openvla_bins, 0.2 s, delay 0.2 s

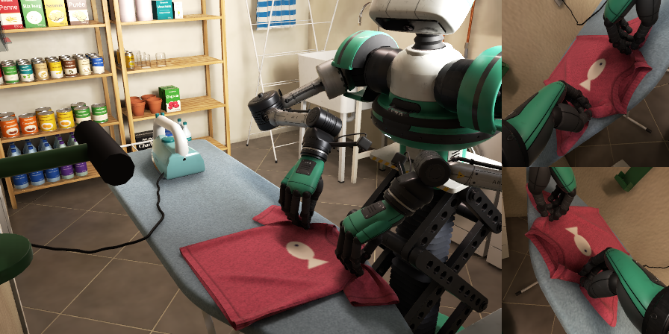R 122 118 994, 1 93 37, -53 32 -78, 0, tips 15 47 121, 21 60 126, 3 56 124, -12 52 122, -27 54 109. L 201 178 846, 2 92 39, 100 -3 1, 0, tips 18 -45 121, 22 -60 126, 5 -55 124, -12 -53 122, -28 -55 110. Base. Camera 1388, -2 -92 -38

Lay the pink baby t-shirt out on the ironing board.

127 127 126 128 128 128 1 128 128 128 128 128 128 128 128 128 128 128 128 128 128 128 129 126 128 128 128 128 0 128 128 128 128 129 128 128 128 128 128 128 128 128 128 128 128 128 128
